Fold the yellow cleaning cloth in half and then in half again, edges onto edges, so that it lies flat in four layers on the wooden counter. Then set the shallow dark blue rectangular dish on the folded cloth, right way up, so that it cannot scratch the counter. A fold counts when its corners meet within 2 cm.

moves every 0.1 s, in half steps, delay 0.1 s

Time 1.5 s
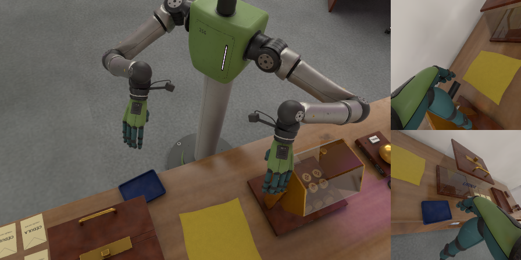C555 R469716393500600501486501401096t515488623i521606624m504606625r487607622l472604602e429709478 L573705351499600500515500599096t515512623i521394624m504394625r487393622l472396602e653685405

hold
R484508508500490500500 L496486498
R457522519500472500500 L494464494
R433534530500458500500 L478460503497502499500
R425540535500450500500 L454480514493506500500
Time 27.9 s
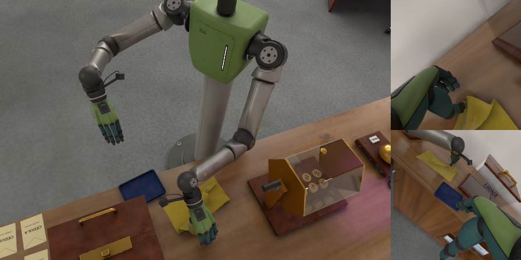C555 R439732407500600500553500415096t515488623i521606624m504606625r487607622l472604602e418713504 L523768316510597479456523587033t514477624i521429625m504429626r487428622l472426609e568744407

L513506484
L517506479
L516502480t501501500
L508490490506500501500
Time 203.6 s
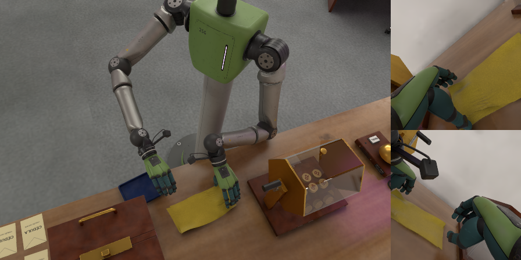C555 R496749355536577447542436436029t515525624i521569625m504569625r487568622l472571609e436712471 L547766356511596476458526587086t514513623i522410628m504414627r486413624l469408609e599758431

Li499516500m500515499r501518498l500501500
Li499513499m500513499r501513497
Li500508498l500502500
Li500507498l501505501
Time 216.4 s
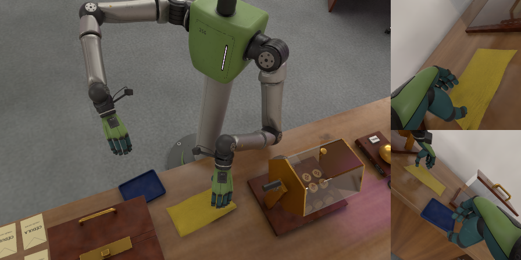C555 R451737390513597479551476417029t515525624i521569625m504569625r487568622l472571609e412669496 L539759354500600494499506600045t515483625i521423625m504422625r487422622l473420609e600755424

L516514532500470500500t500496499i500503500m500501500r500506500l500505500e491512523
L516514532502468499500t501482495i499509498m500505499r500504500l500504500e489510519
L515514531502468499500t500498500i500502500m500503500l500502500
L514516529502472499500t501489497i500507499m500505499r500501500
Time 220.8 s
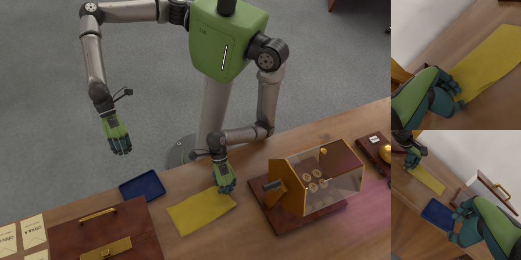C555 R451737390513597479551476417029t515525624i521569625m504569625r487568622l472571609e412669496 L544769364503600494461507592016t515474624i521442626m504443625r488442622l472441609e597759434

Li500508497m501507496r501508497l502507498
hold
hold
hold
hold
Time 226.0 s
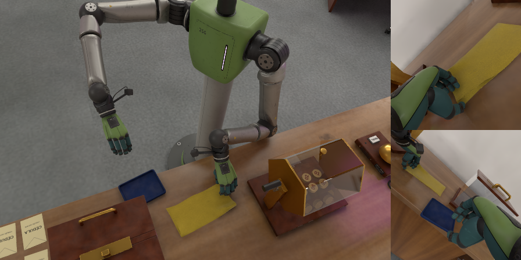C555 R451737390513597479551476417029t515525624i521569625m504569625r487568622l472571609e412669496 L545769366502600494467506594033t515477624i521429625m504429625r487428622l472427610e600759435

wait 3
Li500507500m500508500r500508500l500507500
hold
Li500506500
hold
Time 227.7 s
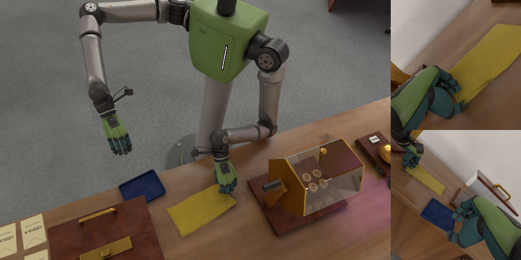C555 R451737390513597479551476417029t515525624i521569625m504569625r487568622l472571609e412669496 L545769366502600494466506594024t515477624i521438626m504439625r487438622l472436610e600759435

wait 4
L500498500
L500490500
L498480501
L498476501
L500484500
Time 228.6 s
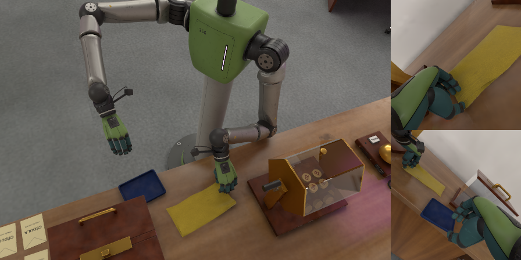C555 R451737390513597479551476417029t515525624i521569625m504569625r487568622l472571609e412669496 L545766366502600494467506594023t515477624i521439626m504439625r487438622l472436610e599759434

hold
hold
hold
L496488491500508500500t500498500i500492500m500492500r500492500l500492500
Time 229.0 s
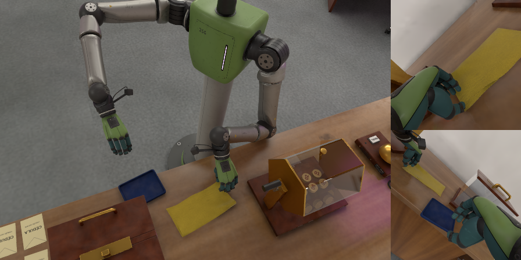C555 R451737390513597479551476417029t515525624i521569625m504569625r487568622l472571609e412669496 L545765366502600494467506594023t515477624i521439626m504439625r487438622l472436610e599759434

L490476481500516500500t500504500i500487500m500486500r500487500l500490500
L485476469500524500500t500510500i500483500m500484500r500488500l500487500
L482484462500532500500t500512500i500486500m500486500r500487500l500485499
L480486456498536501500r500490500
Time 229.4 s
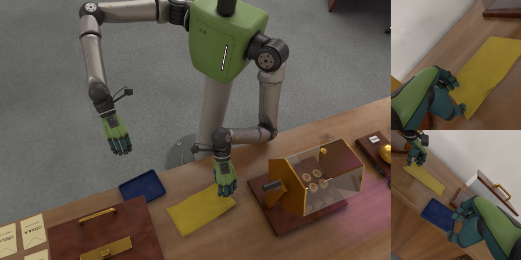C555 R451737390513597479551476417029t515525624i521569625m504569625r487568622l472571609e412669496 L541760359501600494484506599049t515485624i521421626m504422625r487423622l472421610e599756427

L480488458498536501500
L481488460500534500500l500498500
L484488465500528500500
L490492481498516501500
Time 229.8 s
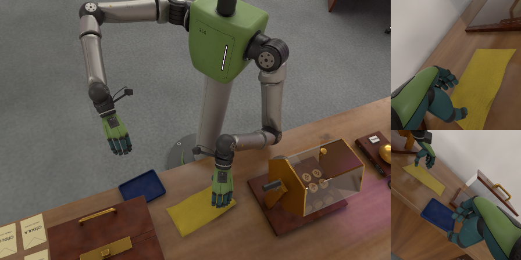C555 R451737390513597479551476417029t515525624i521569625m504569625r487568622l472571609e412669496 L537757351500600494509506599056t515489624i521418626m504418625r487417622l472414609e601753421

hold
hold
hold
hold
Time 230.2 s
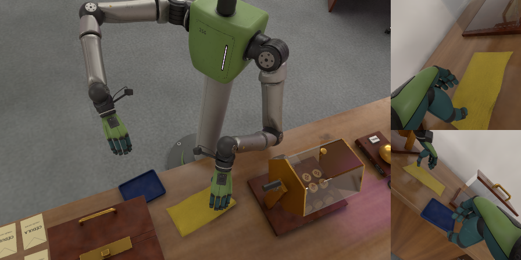C555 R451737390513597479551476417029t515525624i521569625m504569625r487568622l472571609e412669496 L537757350499600493512507599057t515489624i521418626m504418625r487417622l472415609e602752420

Le486508512
Le466518525
Le454522533
Le458520530
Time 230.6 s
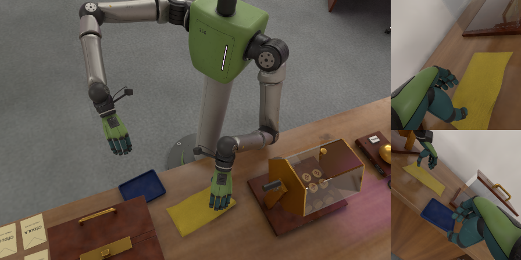C555 R451737390513597479551476417029t515525624i521569625m504569625r487568622l472571609e412669496 L537757350499600493511507599057t515489624i521418626m504418625r487417622l472415609e596756425

hold
hold
hold
hold
L483502492502512499500
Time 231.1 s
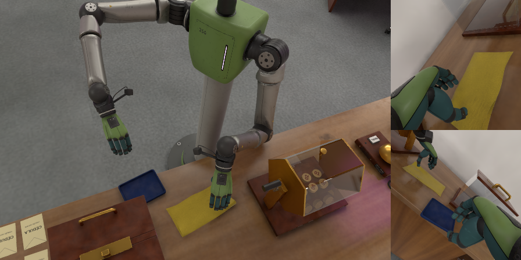C555 R451737390513597479551476417029t515525624i521569625m504569625r487568622l472571609e412669496 L537757350499600493511507599057t515489624i521418626m504418625r487417622l472415609e593757427

L466504484504526499500
L456504481504532499500
L453502480503534498500
L451504480503534498500
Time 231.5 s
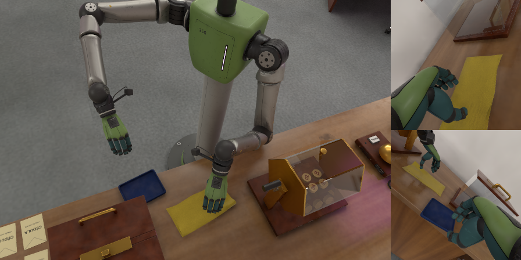C555 R451737390513597479551476417029t515525624i521569625m504569625r487568622l472571609e412669496 L529758347499600495530505595057t515489624i521418626m504418625r487417622l472415609e591754420

L452504479504534499500
L452504479503536501500
L452504479503536501500
L456506481504534499500
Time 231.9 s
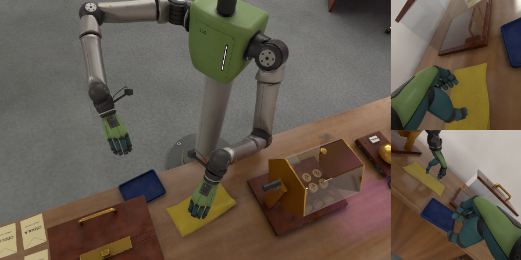C555 R451737390513597479551476417029t515525624i521569625m504569625r487568622l472571609e412669496 L518759342500600498554502584057t515489624i521418626m504418625r487417622l472415609e587750413

L458508480504532499500
L457514478503532501500
L456520477501534502500
L459524477500532500500
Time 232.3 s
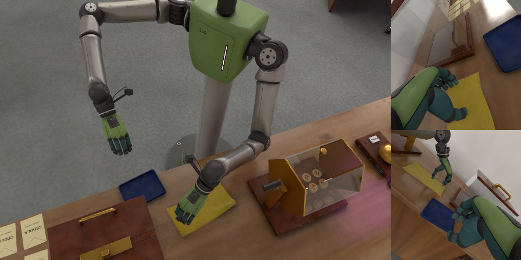C555 R451737390513597479551476417029t515525624i521569625m504569625r487568622l472571609e412669496 L509761338500600501574499567057t515489624i521418626m504418625r487417622l472415609e583745406

L465524480498528501500
L481516489498516501500
L493506497
hold
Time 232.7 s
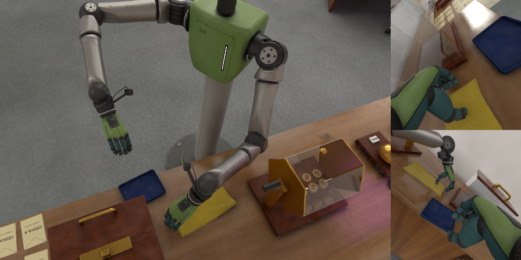C555 R451737390513597479551476417029t515525624i521569625m504569625r487568622l472571609e412669496 L503765334500600500584499554057t515489624i521418626m504418625r487417622l472415609e580742403

hold
L502500499
L504504499
L506508501
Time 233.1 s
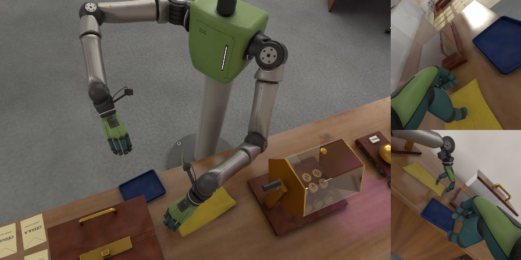C555 R451737390513597479551476417029t515525624i521569625m504569625r487568622l472571609e412669496 L503766334500600500584500554057t515489624i521418626m504418625r487417622l472415609e580742403

L503510501
L501510502
L501512502
L500512500
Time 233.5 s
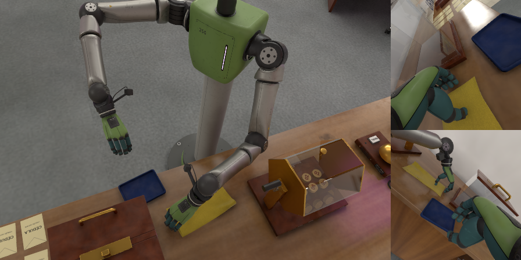C555 R451737390513597479551476417029t515525624i521569625m504569625r487568622l472571609e412669496 L503768334500600500584500555057t515489624i521418626m504418625r487417622l472415609e581743404

L500510500
L500510500
L500500500
Li500499500
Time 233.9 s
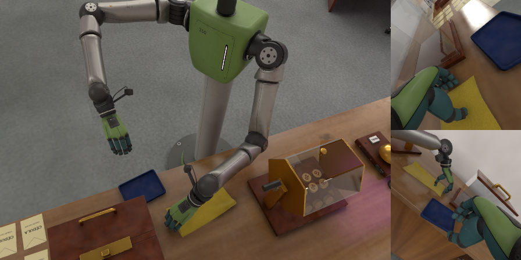C555 R451737390513597479551476417029t515525624i521569625m504569625r487568622l472571609e412669496 L503769334500600500584500555057t515489624i521418626m504418625r487417622l472415609e581743404

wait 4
L500504500
L500508500
hold
L500508500502500499500
Lm500499500
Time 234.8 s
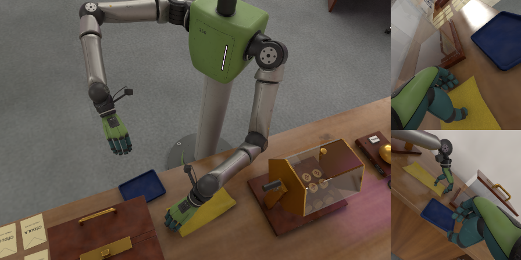C555 R451737390513597479551476417029t515525624i521569625m504569625r487568622l472571609e412669496 L503769334500600500584500555057t515490624i521418625m504418625r487417622l472415609e580743404

hold
Li500498499
hold
L501508502t500499500i500498500
L501508502500500500500t499498500
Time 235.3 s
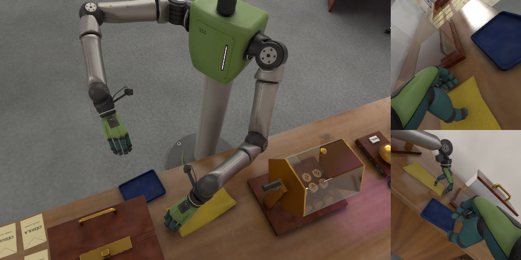C555 R451737390513597479551476417029t515525624i521569625m504569625r487568622l472571609e412669496 L503769334500600500584500555058t515490624i521416625m504417625r487417622l472415609e580743404

Li500501501
hold
L503510501
Lt500498501
L503510501500500500500i500502500
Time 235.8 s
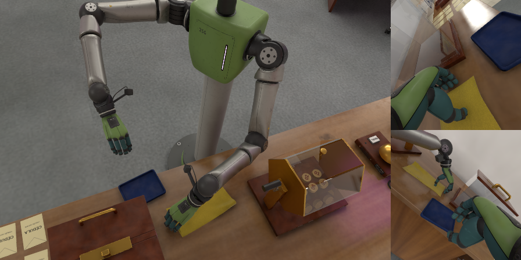C555 R451737390513597479551476417029t515525624i521569625m504569625r487568622l472571609e412669496 L503769334499600500584501555058t515490625i521416626m504417625r487417622l472415609e581744404

hold
Lt500498500i500501500
Li500502500m500503500r500503500l500503500
L504510502t500496500i500505500m500505500r500505500l500506500
L505510504m500505500r500505500
L507510503t500496500i500505500m500505500r500505500l500505500
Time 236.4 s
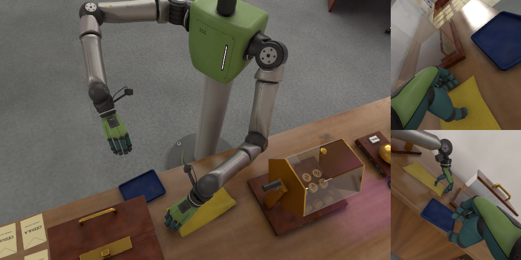C555 R451737390513597479551476417029t515525624i521569625m504569625r487568622l472571609e412669496 L504769335500600500584500555052t515488625i521421626m504420625r487420622l472419609e581744405

L507510503t500496500i500506500m500505500r500505500l500506500
L508510504t500496500m500505500r500505500l500506500
L508510504t500495500i500506500m500505500r500505500l500505500
L506510506t500495500i500506500m500505500r500505500l500505500
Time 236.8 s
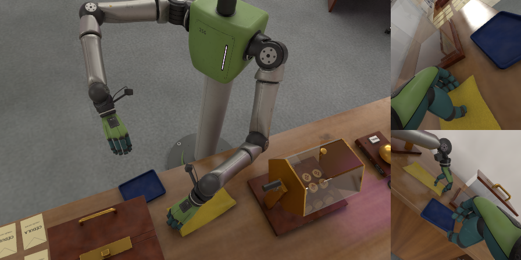C555 R451737390513597479551476417029t515525624i521569625m504569625r487568622l472571609e412669496 L505769335500600500584501555042t515483625i521426626m504426625r487427622l472426609e582744405

L506510506t500495500i500506500m500505500r500505500l500505500
L508510504t500495500i500506500m500505500r500505500l500505500
L508510504t500495500i500506500m500505500r500505500l500505500
L508510504t500495500i500506500m500505500r500505500l500505500
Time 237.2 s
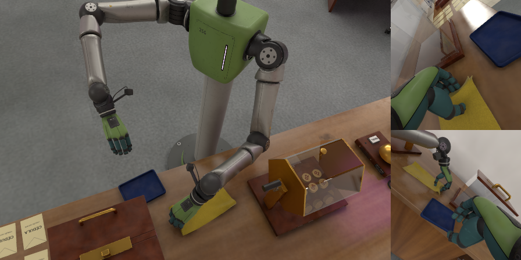C555 R451737390513597479551476417029t515525624i521569625m504569625r487568622l472571609e412669496 L506769336499600500584501555030t515478624i521434626m504432625r487433622l472432609e583745406

Lt500495500i500506500m500505500r500506500l500505500
L507510503t500495500i500507500m500505500r500506500l500505500
L508510504t500495500i500507500m500505500r500506500l500505500
L508510504502500499500t500494500i500507500m500505500r500506500l500505500
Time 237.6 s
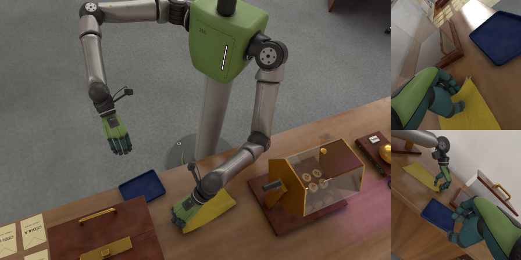C555 R451737390513597479551476417029t515525624i521569625m504569625r487568622l472571609e412669496 L507769337499600500584501555018t515473625i521441626m504439625r487440622l472439609e584745406

L508510504t500494500i500507499m500505500r500506500l500505500
L508512504t500494500i500509499m500505500r500506500l500505500
L508512504t500493500i500508498m500506500r500506500l500505500
L508512504t500497499i500504499m500506499r500506499l500505500
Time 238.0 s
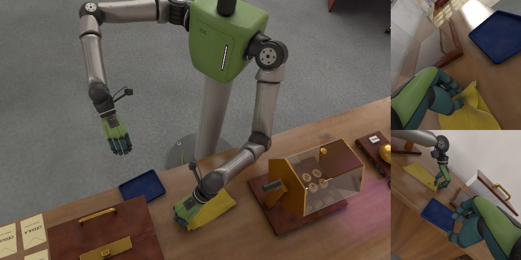C555 R451737390513597479551476417029t515525624i521569625m504569625r487568622l472571609e412669496 L508769337500600500584500555009t515469625i521446626m504444626r487447622l472445609e585745407

L509512506t500498499i499503499m500507499r500505499l500505500
L509512506m500508499
L508512504t500496499i500504499m500505499
Lt502479494i499512496m501505497
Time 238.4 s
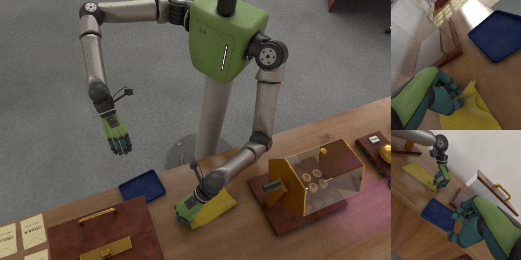C555 R451737390513597479551476417029t515525624i521569625m504569625r487568622l472571609e412669496 L509769338500600500584501555007t515470625i521447626m503449627r487453621l472451609e586746407

L505512504t504463485i498521491m501509494
Lt506453475i497526486m501513492
Li497526486
Lm500515492
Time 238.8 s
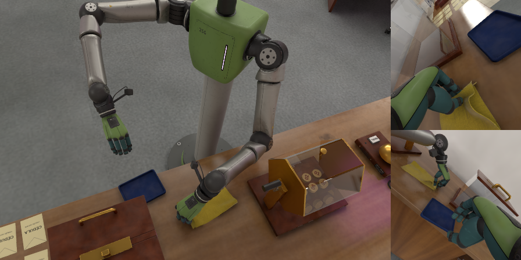C555 R451737390513597479551476417029t515525624i521569625m504569625r487568622l472571609e412669496 L509769338500600500584501555001t515464624i521448626m508448626r487452622l472451609e587746407

hold
Lt506458476
Li497527486m501516492
Lt507457476
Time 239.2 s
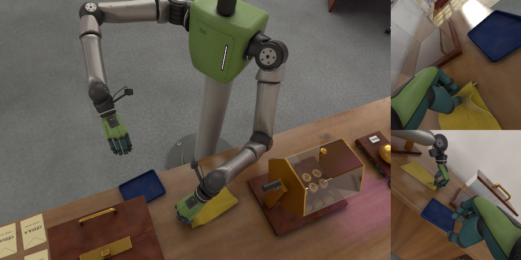C555 R451737390513597479551476417029t515525624i521569625m504569625r487568622l472571609e412669496 L509769338499600500584501555001t514464624i521448626m503448626r487452622l472451609e587746407

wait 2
Li497528485
hold
L504510502
L511498505499500498500
L520484508497500495500
L523470513494500494500m502517491
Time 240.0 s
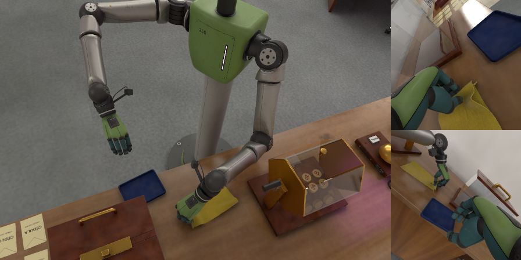C555 R451737390513597479551476417029t515525624i521569625m504569625r487568622l472571609e412669496 L511768339500600499584500554001t514464624i521448626m503447627r487452622l472451609e589746408

L523464516494502494500t507457475
L524462518491502494500
L527462518490500492500
L532466522487500492500
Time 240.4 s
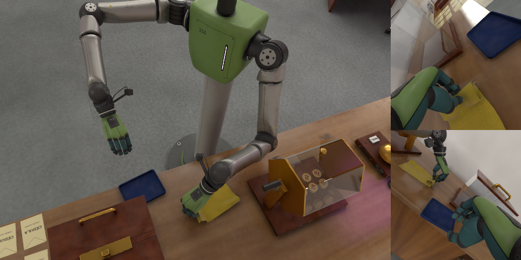C555 R451737390513597479551476417029t515525624i521569625m504569625r487568622l472571609e412669497 L516760343505600493584500554001t515464624i521448626m505447627r487452622l472451609e594746408

L533472524487500492500
L534478523487500492500
L530482521490500492500
L519490514494500494500
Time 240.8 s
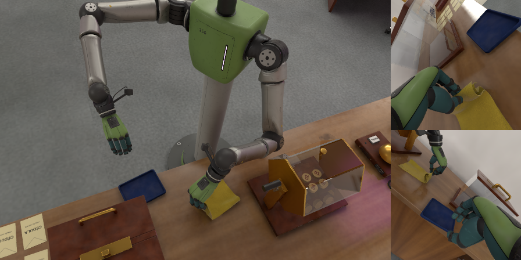C555 R451737390513597479551476417029t515525624i521569625m504569625r487568622l472571609e412669496 L524754347511598483584500554001t515464624i521448626m505447627r487452622l472451609e601746410

hold
hold
hold
Le492504503
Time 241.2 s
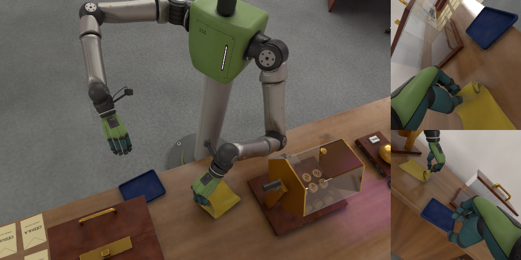C555 R451737390513597479551476417029t515525624i521569625m504569625r487568622l472571609e412669496 L525753348513597481584500554001t515464624i521449626m505447627r487452622l472451609e602746410

Le478514514
Le463524524
Le454526528
Le459520525
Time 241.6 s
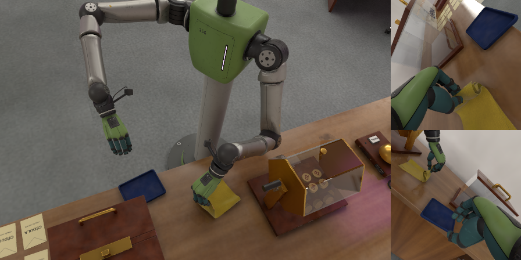C555 R451737390513597479551476417029t515525624i521569625m504569625r487568622l472571609e412669496 L525753348512597481584500554001t515464624i521449626m505447627r487452622l472451609e595750415

hold
hold
hold
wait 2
L517500511506498501500
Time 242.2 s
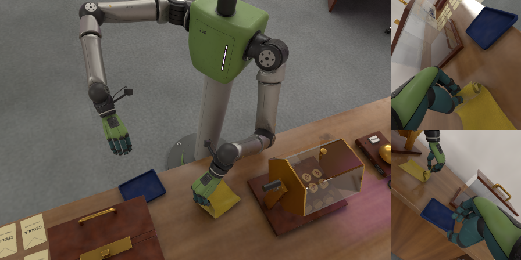C555 R451737390513597479551476417029t515525624i521569625m504569625r487568622l472571609e412669496 L525754348513597481584500554001t515464624i521449626m505447627r487452622l472451609e592752416

L533500521511494502500
L540504524513492501500
L537510523513494501500
L533516521512496499500
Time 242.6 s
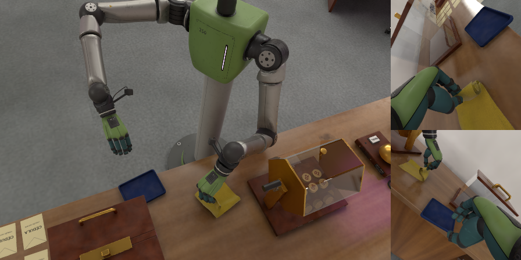C555 R451737390513597479551476417029t515525624i521569625m504569625r487568622l472571609e412669496 L532754353512599489582497557001t515464624i521449626m505447627r487452622l472451609e597753419

L531522518511496498500e512508518
L525524512509496496500
L520522513509498496500
L517522511508498494500
